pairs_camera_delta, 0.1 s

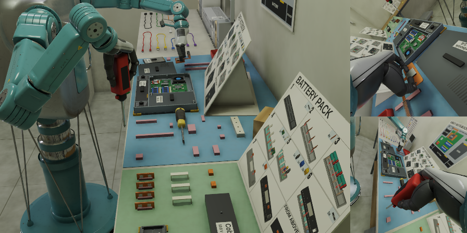R -145 -108 1080, 1 82 58, 58 -48 66, 35, tips 16 13 124, 22 63 126, 3 64 125. L 29 -246 1738, 10 88 46, -3 -45 89, 9, tips 18 -30 107, 18 -63 107, 6 -45 63. Base. Camera 624, -5 -89 -45

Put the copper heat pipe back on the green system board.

R: position x=+0 y=-1 z=+0 grip=-15 thumb thumb_x=+5 thumb_y=+44 thumb_z=-14 index index_x=-2 index_y=-28 index_z=-13 middle middle_x=+1 middle_y=-15 middle_z=-7 | L: position x=-4 y=+23 z=-50 rotation rx=+0.0 ry=-0.3 rz=+0.6 grip=-9 thumb thumb_x=+1 thumb_y=-11 thumb_z=-6 index index_x=+2 index_y=+11 index_z=-5 middle middle_x=+0 middle_y=+0 middle_z=+0 | base forward=+0 left=+0 turn_left=+0.0
